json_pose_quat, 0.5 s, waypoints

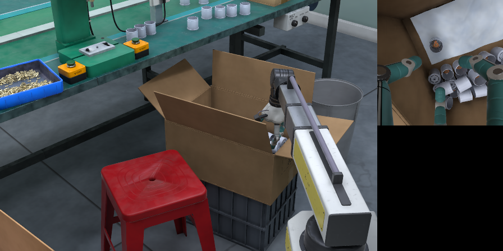R 134 -686 465, 11 1 -99, 17 -99 1, 64, tips 0 -40 146, 35 20 147, -34 20 147. Camera 338 959 1513, 5 -86 -51, -100 -4 -2
{"arm": {"position": [0.134, -0.686, 0.465], "rotation": [0.001, -0.995, -0.086, -0.058], "gripper": 0.064, "thumb": [0.000, -0.040, 0.146], "index": [0.035, 0.020, 0.147], "middle": [-0.034, 0.020, 0.147]}}

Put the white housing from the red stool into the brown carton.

{"arm": {"position": [0.134, -0.686, 0.523], "thumb": [0.000, -0.039, 0.146], "middle": [-0.034, 0.020, 0.146]}}
